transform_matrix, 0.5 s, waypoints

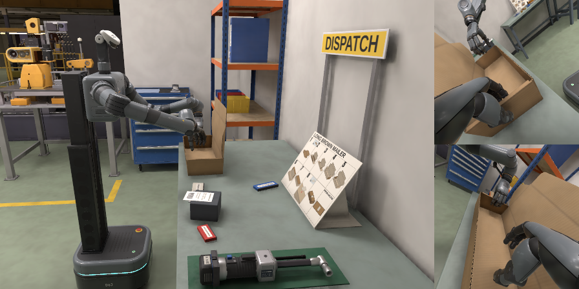R 543 -206 983, 6 8 -100, 48 87 10, 57, tips 17 10 124, 27 84 125, 6 83 125, -16 83 121. L 558 136 920, 0 0 -100, -4 100 0, 22, tips 17 -39 124, 26 -77 125, 6 -78 124, -15 -77 121. Base. Camera 497 -1814 1522, 10 94 -31, 100 -10 1
right matrix: -0.874 0.482 0.056 0.543 0.486 0.871 0.079 -0.206 -0.010 0.096 -0.995 0.983; gripper: 0.057; thumb: 0.017 0.010 0.124; index: 0.027 0.084 0.125; middle: 0.006 0.083 0.125; ring: -0.016 0.083 0.121
left matrix: -0.999 -0.040 0.000 0.558 -0.040 0.999 0.004 0.136 -0.001 0.004 -1.000 0.920; gripper: 0.022; thumb: 0.017 -0.039 0.124; index: 0.026 -0.077 0.125; middle: 0.006 -0.078 0.124; ring: -0.015 -0.077 0.121
base: 0.000 0.000 0.000

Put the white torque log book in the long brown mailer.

right matrix: -0.734 0.646 0.209 0.485 0.679 0.694 0.240 -0.283 0.010 0.318 -0.948 0.997; middle: 0.006 0.083 0.124; ring: -0.016 0.084 0.121
left matrix: -0.979 -0.204 0.002 0.543 -0.204 0.979 -0.001 0.134 -0.001 -0.001 -1.000 0.986; gripper: 0.066; thumb: 0.017 -0.010 0.124; index: 0.028 -0.089 0.125; middle: 0.006 -0.091 0.125; ring: -0.017 -0.089 0.121
